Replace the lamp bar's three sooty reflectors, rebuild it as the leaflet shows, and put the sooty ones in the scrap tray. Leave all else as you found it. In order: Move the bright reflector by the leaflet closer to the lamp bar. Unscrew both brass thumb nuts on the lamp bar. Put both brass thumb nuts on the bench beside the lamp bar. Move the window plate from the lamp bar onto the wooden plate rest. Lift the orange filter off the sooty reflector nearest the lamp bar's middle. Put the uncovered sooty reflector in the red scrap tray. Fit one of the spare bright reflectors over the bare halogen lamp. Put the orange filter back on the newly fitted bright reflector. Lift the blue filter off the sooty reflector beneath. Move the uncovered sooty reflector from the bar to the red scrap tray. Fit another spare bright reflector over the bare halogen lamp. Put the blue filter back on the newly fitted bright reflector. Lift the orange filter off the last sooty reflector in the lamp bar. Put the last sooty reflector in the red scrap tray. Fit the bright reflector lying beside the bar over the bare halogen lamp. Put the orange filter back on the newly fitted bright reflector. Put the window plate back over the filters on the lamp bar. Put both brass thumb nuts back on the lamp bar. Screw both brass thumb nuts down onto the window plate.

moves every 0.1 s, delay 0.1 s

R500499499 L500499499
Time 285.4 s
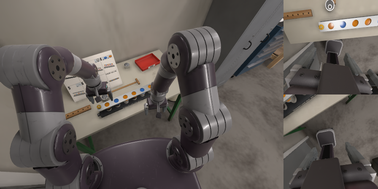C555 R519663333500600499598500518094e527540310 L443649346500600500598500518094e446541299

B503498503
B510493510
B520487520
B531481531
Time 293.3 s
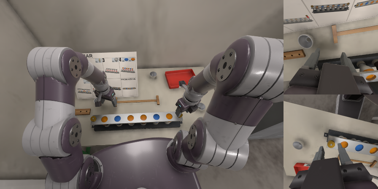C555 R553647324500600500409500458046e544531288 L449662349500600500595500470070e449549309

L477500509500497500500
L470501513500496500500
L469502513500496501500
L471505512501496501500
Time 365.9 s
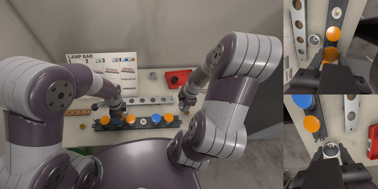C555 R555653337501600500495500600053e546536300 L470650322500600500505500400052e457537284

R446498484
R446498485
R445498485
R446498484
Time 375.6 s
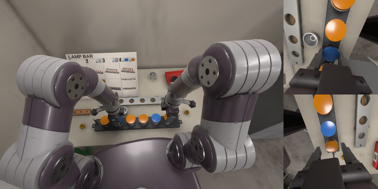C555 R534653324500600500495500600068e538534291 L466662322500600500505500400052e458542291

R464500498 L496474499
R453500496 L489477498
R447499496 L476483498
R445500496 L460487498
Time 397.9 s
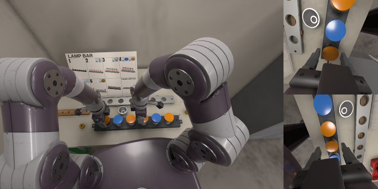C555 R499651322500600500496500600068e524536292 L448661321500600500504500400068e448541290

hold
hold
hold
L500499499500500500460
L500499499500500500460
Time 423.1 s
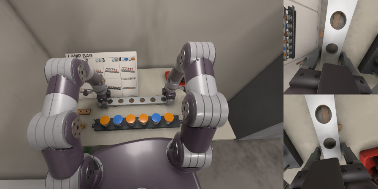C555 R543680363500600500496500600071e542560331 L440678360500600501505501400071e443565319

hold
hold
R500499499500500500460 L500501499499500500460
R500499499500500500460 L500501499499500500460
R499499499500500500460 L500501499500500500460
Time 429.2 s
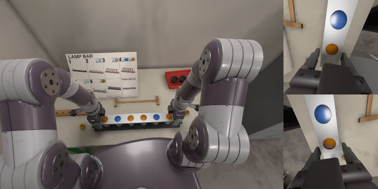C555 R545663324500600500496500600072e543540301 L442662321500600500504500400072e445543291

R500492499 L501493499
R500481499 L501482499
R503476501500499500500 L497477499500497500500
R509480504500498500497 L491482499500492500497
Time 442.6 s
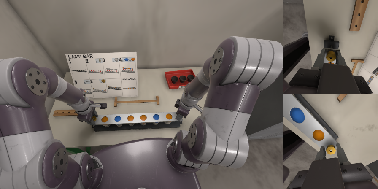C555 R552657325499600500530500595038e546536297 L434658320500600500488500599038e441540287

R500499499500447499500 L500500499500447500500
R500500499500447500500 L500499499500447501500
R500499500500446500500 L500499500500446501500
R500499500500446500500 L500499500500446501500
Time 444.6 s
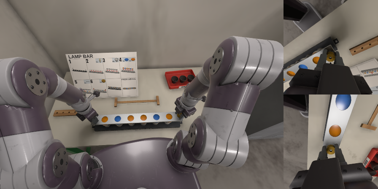C555 R552657325500600500474500597027e546536297 L434658320500600500436500577027e441540287

R500499500500554501500 L502500499500555500500
R500499500500553501500 L502500498500554499500
R500499500500553501500 L502500498500554499500
R500499500501554501500 L502500498500555499500
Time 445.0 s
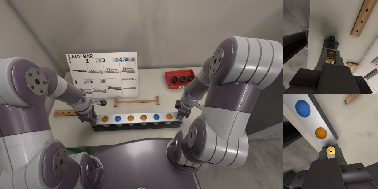C555 R553657325501600500541500591027e546536297 L434658320500600500499500600027e441540287

R500499500501554501500 L502500497500554499500
R500499500501554501500 L502500497500554499500
R500499500501554501500 L502500497500555499500
R500500500501554501500 L502500496500555499500
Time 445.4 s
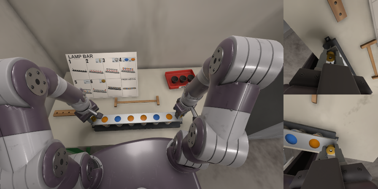C555 R552657324501600499597500526027e546536297 L434658321499600500577500564027e441540287

R500500500501554501500 L501500496500554499500
R500500500501554501500 L501500496499554499500
R500500500502554500500 L501500496499554500500
R500500500502554500500 L500500496499554500500
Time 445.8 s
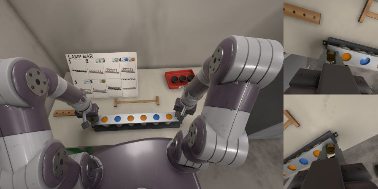C555 R552657325500600499586499450027e546536297 L434658321500600501600500491027e441540287

R500500500501554501500 L500500496499555500500
R500500500501554501500 L499500496499555500500
R500500500501554500500 L499500496499555500500
R500500500501554500500 L499500496499554500500
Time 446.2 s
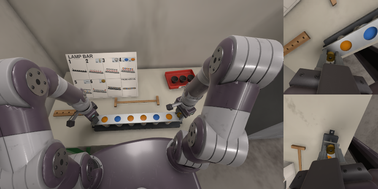C555 R552657325500600499525499403027e546536297 L434658321500600501564501423027e441540287

R500500500501553500500 L498500496499554500500
R500500500501554500500 L498500497499554500500
R500500500501554500500 L498500497499554500500
R500500500501554500500 L498500498500554500500
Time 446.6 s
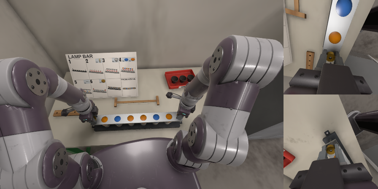C555 R552657325500600499450499414027e546536297 L434658320500600501491501400027e441540287

R500500500501554500500 L498500498500555500500
R500500500501554500500 L498500498500555500500
R500500500501542500500 L498500499500543500500
R500500500501521499500 L499500499500522500500
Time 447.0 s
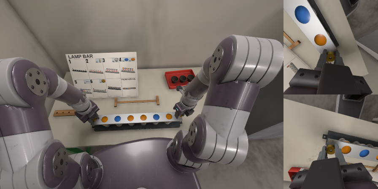C555 R552657325499600499404499473027e546536298 L434658320500600500424500435027e441540287

hold
hold
hold
R500500500501500500511 L499500499500500500511
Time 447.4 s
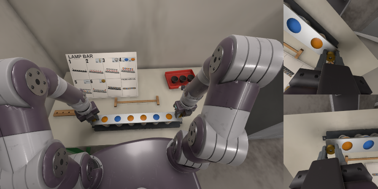C555 R552657325500600499401500483027e546536298 L434658320500600500417500444027e441540287

hold
hold
R500499499
R500499499500488499500 L500499499500488500500
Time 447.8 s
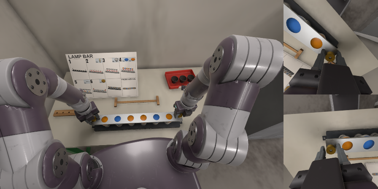C555 R552658325499600500401499483038e546536297 L434658320500600500417500444038e441540287

R500499499500467499500 L500500499500467500500
R500499499500452500500 L500499500500452500500
R500499499500447500500 L500499500499447500500
R500500499500447500500 L500500500499447500500
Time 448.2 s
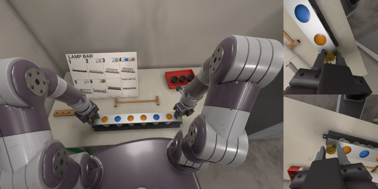C555 R552657325500600500422500438038e546536297 L434658320500600500455500411038e441540287

R500500499500446499500 L500500499500447501500
R500499499500446499500 L500499499500446501500
R499499499500446500500 L500499499500446500500
R499499500500447500500 L499499500500446500500
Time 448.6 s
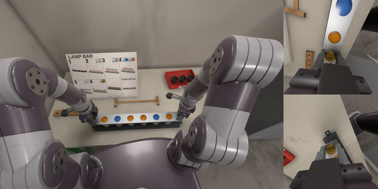C555 R552657325500600500489500401038e546536297 L434658320500600500531500405038e441540287

R500500500500447500500 L500500500500446500500
R500500499500446500500 L500500499500446500500
R500499499500446499500 L500499499500447500500
R500499499500446499500 L500499499500447500500
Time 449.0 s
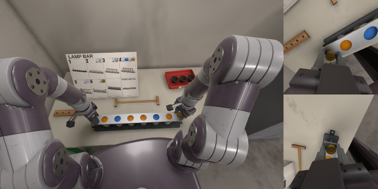C555 R552658325500600500562500422038e546536297 L434658320500600500589500455038e441540287

R500499499500447500500 L500499499500446500500
R500500499500447500500 L500499500500446500500
R500500500500446499500 L500499500500446500500
R500499500500446499500 L500500500500446500500
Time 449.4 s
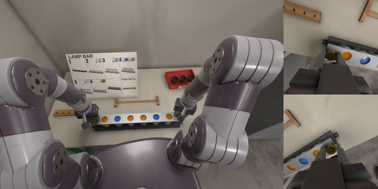C555 R552658325500600500599500488038e546536297 L434658320500600500595500531038e441540287

R500499499500446499500 L500500499500447500500
R500499499500446499500 L500499499500447500500
R500500499500447500500 L500499499500446500500
R500500499500447500500 L500499500500446500500
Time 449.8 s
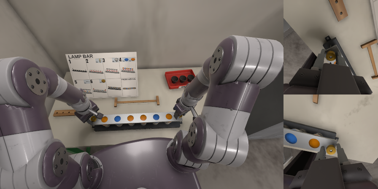C555 R552657325500600500584500555038e546536297 L434658320500600500554500584038e441540287

R500499499500446499500 L500499500500446500500
R500499500500446499500 L500499499500447500500
R500499500500447499500 L500500499500447500500
R500500499500447500500 L500500500500446500500
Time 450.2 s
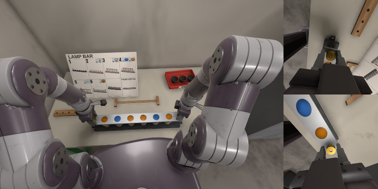C555 R552657325500600500521500598038e546536297 L434658320500600500479500598038e441540287

R500499499500446500500 L500499500500446501500
R501499499500446500500 L500499499500446501500
R500499499500446499500 L500499499500447500500
R500500499500458499500 L500500499500458500500
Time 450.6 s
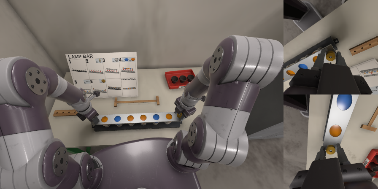C555 R552657325500600500446500584038e546536297 L434658320500600500416500554038e441540287

R500500499500479500500 L500500499500479500500
hold
R500499500
L500499500
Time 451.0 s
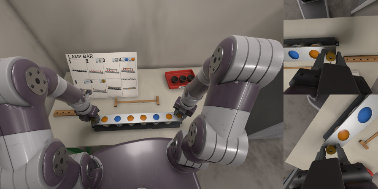C555 R552658325500600500418500557038e546536297 L434658320500600500402500518038e441540288

R500499499501501500462 L500499500500500500462
hold
R500499499500500500500
hold
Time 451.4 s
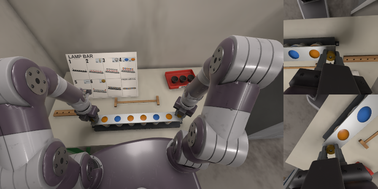C555 R552657325500600500418500558027e546536297 L434658320500600500402500518027e441540288

R500499499500512500500 L500499499500512500500
R500500499500533500500 L500499499500533500500
R500500499500548501500 L500499499501548500500
R500500499500553501500 L500499499501553500500
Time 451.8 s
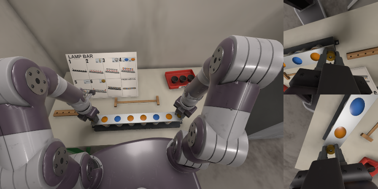C555 R552658325500600500448500585027e546536297 L434658320500600500417500556027e441540288

R499500499500553501500 L500499499500554500500
R499500499500554501500 L500500499500554500500
R499500500500554501500 L500500499500554499500
R499500500501554501500 L500500499500554499500
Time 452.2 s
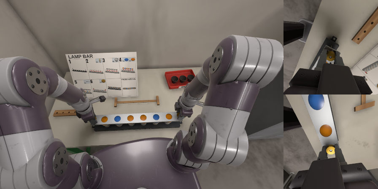C555 R552658325501600499523500597027e546536298 L434658320500600500481500598027e441540288

R499500500501553501500 L500500499500553499500
R499500500501554501500 L501500499500553499500
R500500500501554501500 L501500499500554499500
R500500500501554501500 L501500498500554499500
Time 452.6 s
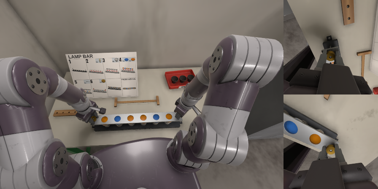C555 R552658325500600499585500552027e546536298 L434658320499600500556500583027e441540288

R500500500501553501500 L500500498500553499500
R500500500501554501500 L500500498500554499500
R500500500501554501500 L500500498500554499500
R500500500501554500500 L500500498500553499500
